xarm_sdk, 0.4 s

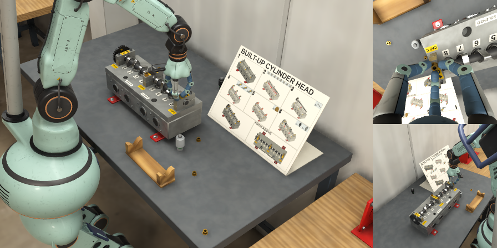R 367 -104 1010, 1 0 -100, 76 65 1, 18, tips 0 -17 147, 14 9 147, -14 9 147. Base. Camera -476 -1208 1988, 49 61 -62, 79 -62 1
arm.set_servo_cartesian([367.3, -103.7, 1009.9, 179.6, 0.1, 130.9])
arm.set_gripper_position(105)
arm.move_thumb(0.0, -16.8, 146.8)
arm.move_index(14.4, 8.6, 146.6)
arm.move_middle(-14.4, 8.6, 147.1)
base.move(0.0, 0.0, 0.0)

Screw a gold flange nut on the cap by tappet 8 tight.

arm.set_servo_cartesian([367.3, -103.6, 1010.0, 179.9, 0.4, 182.8])
arm.set_gripper_position(108)
arm.move_thumb(0.0, -17.5, 146.8)
arm.move_index(14.3, 8.0, 146.4)
arm.move_middle(-14.0, 8.3, 147.0)
